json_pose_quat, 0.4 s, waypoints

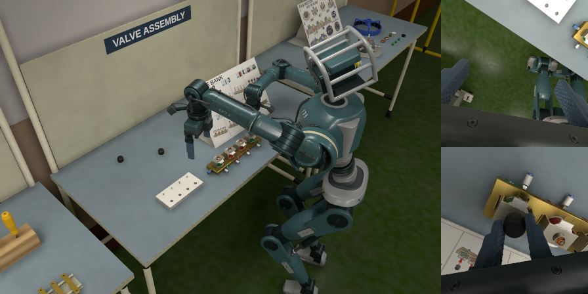R 369 -58 904, 0 -1 -100, -34 94 0, 27. L 395 427 1188, 0 0 -100, 0 -100 0, 110. Base. Camera -59 1302 2039, 30 -69 -66, -92 -40 0
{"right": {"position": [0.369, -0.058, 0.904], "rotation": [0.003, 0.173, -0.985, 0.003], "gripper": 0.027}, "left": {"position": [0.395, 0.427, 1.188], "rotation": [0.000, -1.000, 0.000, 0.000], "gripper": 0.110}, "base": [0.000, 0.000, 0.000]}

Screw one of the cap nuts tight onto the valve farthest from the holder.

{"right": {"position": [0.369, -0.060, 0.898], "rotation": [0.002, 0.388, -0.922, 0.000], "gripper": 0.021}, "left": {"position": [0.395, 0.427, 1.189]}}
